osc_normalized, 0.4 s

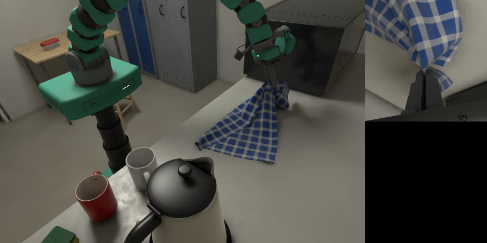R 674 348 1017, 37 6 -93, -77 58 -27, 3. Camera 974 -391 1438, -58 54 -61, 73 68 -10

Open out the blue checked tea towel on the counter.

[0.001, 0.000, -0.002, -0.001, 0.000, 0.015, 1.00]
